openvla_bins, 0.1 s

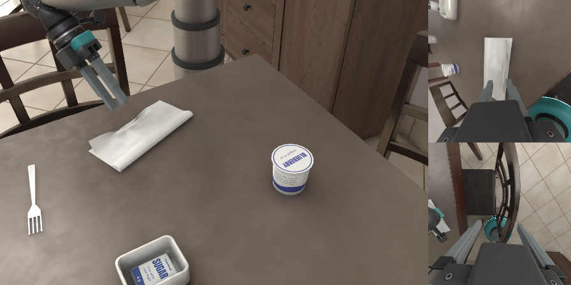R -408 -394 908, 2 73 68, -44 -61 66, 80. L -194 -83 860, 54 80 27, -68 23 69, 29. Camera 1338, -2 -73 -68

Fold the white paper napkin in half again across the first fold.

128 128 128 128 128 128 255 127 127 124 126 113 125 108
